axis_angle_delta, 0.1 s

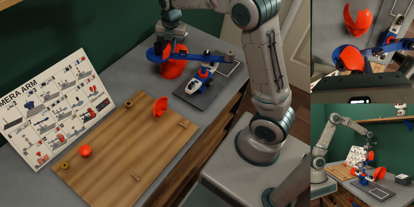R 540 -94 236, -3 -2 -100, -92 -39 4, 11. Base. Camera 50 613 946, 39 -49 -78, -78 -63 0

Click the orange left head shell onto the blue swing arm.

position: 0.0 0.0 0.3; rotation: 0.59 -0.80 0.11 0.2; gripper: 0.0
base: 0.0 0.0 0.0
